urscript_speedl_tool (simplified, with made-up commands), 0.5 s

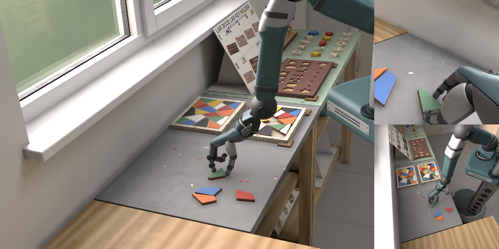R 33 849 1403, -14 95 -28, -85 2 52, 17, tips 15 25 124, 15 69 125, 6 43 74. Base. Camera 866, -4 44 90, 100 8 0

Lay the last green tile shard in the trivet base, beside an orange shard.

speedl(in_tool([0.020, -0.007, 0.007, -0.15, 0.44, 0.36]), a=5)
rq_move(211)
set_thumb([0.000, 0.000, 0.000])
set_index([0.000, 0.000, 0.000])
set_middle([0.000, 0.000, 0.000])
set_base([0.000, 0.000, 0.000])
